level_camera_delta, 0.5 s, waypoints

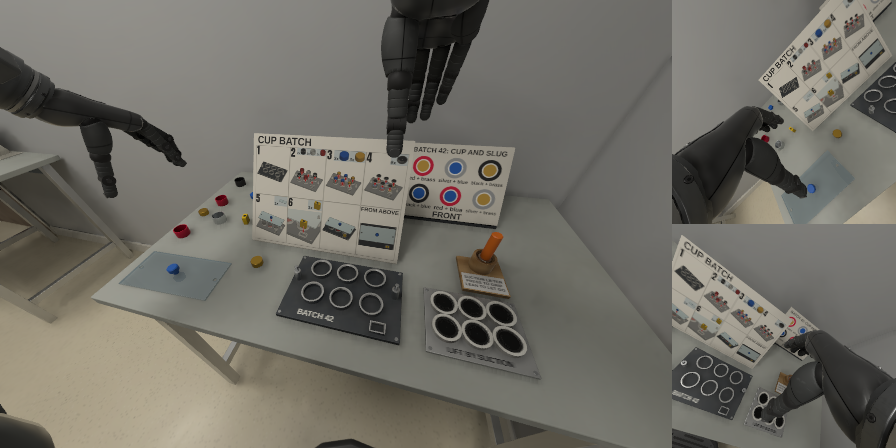R 71 85 271, 0 100 -1, 29 0 96, 96, tips 15 -12 123, 21 106 124, 4 106 125, -13 107 122, -28 104 102. L -337 172 354, 0 100 0, -45 0 -89, 96, tips 15 12 123, 21 -106 124, 4 -106 125, -13 -107 122, -28 -104 102. Base. Camera 462, -3 65 76, 100 4 0

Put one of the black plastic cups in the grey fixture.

R499500500 L498500501 B531626414
